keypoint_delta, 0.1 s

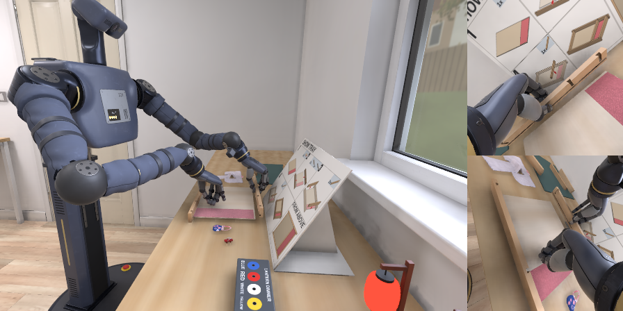R -86 373 812, 0 100 0, 78 0 62, 0, tips 13 47 122, 21 51 125, 3 49 125, -12 51 122, -28 87 110. L 102 353 874, 4 100 0, -98 4 20, 6, tips 15 -34 124, 19 -56 125, 3 -53 125, -12 -51 121, -28 -52 109. Base. Camera 408, 0 24 97, 100 -2 0

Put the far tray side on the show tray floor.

R500500501496500496503500502t507527484i498480491m502492496r500501500l500501500 L502513500506500498495501500t500467484i501522489m501510495r501504499 B500500500
